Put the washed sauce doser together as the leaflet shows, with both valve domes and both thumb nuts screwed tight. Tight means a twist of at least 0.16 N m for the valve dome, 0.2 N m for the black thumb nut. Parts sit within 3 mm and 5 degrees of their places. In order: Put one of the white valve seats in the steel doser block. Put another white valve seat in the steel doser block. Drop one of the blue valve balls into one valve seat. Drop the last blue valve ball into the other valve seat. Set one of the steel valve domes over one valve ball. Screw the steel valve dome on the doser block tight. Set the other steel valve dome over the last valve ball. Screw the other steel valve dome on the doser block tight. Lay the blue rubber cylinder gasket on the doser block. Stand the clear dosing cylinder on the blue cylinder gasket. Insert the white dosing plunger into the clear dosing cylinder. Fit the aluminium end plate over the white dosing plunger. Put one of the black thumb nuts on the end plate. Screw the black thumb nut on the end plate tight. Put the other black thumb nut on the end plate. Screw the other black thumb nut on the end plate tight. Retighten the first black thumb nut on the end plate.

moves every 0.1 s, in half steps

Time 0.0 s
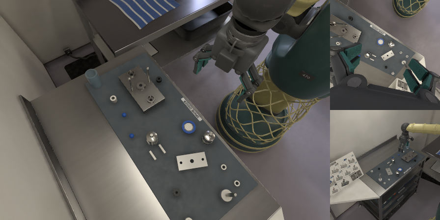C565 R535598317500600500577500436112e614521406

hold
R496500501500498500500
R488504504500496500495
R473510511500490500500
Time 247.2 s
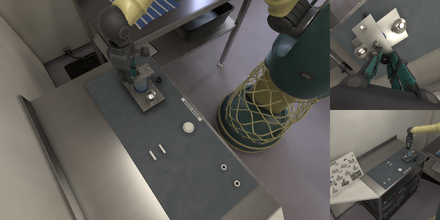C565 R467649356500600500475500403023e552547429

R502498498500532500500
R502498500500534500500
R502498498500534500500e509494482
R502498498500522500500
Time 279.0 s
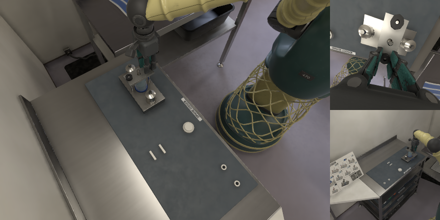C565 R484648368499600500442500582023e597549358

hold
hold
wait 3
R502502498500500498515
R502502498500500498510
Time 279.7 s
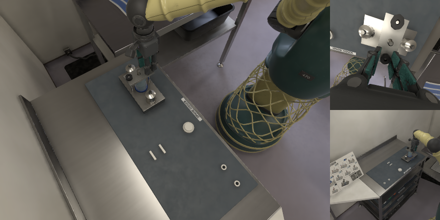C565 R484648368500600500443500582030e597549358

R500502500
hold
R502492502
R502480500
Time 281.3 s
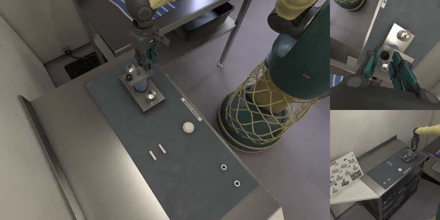C565 R484642368500600500438500421033e588531397

R500500500500394498500e458490600
R502498500500394498500
R500500500498394500500
R500500500498394500500
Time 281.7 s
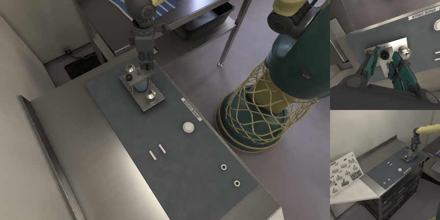C565 R484642368500600500504500400033e579530418

R502498500500394500500
R500498500500394500500
R500500498500394500500
R502500500500394500500e447532584
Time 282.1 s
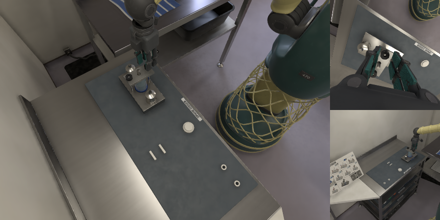C565 R484642368500600500581500441033e570534436

R502500500500394500500
R500500500500394500500
R500500500500394500500
R502500500500394500500
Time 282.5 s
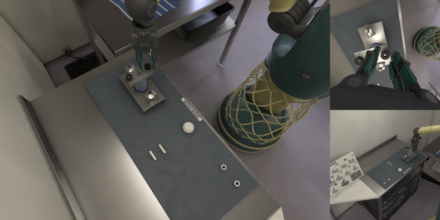C565 R484642368500600500600500507033e559542453

R502498500500394500500e450552563
R502498500500394500500
R502500500500394500500
R502502500500394500500
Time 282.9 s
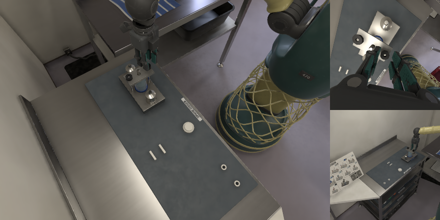C565 R484642368500600500557500582033e549553465

R502500498500392500500e458558540
R500500498500392500500
R500500500500394500500
R502500500500394500500e466552526
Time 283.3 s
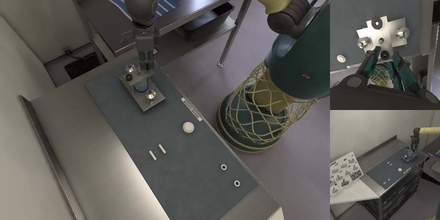C565 R484642368500600500480500598033e541564473

R504504499500410500500
R502514500502438500500
R502522498502464500500
R502524498
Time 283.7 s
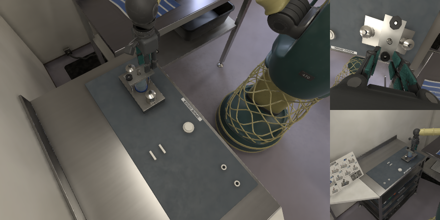C565 R484645368500600500442499582033e536571475

R502520500
R502514502
R502508500
R502504500
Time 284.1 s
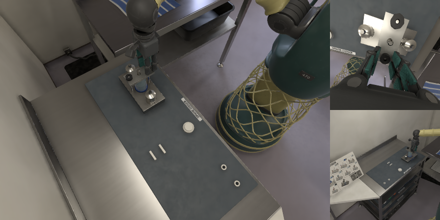C565 R484648368500600500443500582033e536572475

hold
hold
hold
R502498498500498500467
hold
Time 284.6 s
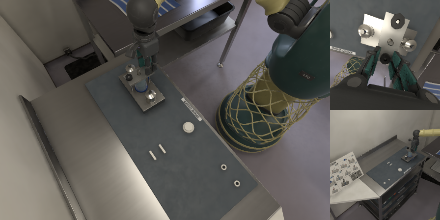C565 R484648368500600500442500582027e536572475

hold
R502500500
hold
hold
R502500500500516500500
